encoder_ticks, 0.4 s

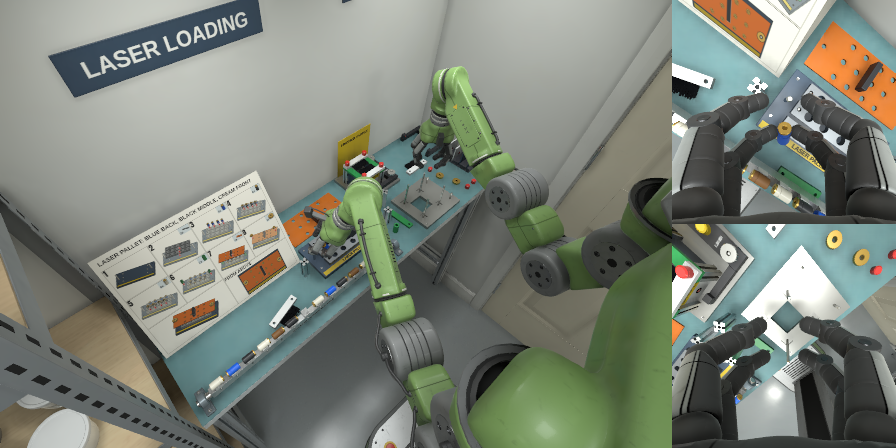R joints 17 26 74 17 118 149 -127, 594 -358 165, 4 -4 -100, -66 -75 0, 30, tips 19 -23 146, 18 23 146, -18 23 146, -18 -23 146. L joints -24 -2 75 44 117 124 -77, 597 60 107, 39 19 -90, 61 -79 10, 30, tips 18 23 147, 18 -22 146, -18 -13 147, -18 15 148. Torso joints 683. Base. Camera 151 381 874, 48 -40 -78, -64 -77 0
2238,2339,2886,2240,3387,3741,607,30,19,-23,146,18,23,146,-18,23,146,-18,-23,146,1777,2028,2903,2554,3385,3455,1175,30,18,23,147,18,-22,146,-18,-13,147,-18,15,148,683,0,0,2048

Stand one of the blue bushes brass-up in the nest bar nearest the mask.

2238,2340,2885,2240,3387,3741,607,30,19,-23,146,18,22,147,-18,23,147,-18,-23,147,1687,2009,2765,2647,3404,3094,1243,30,18,23,147,18,-22,146,-18,-7,145,-18,8,146,683,0,0,2048
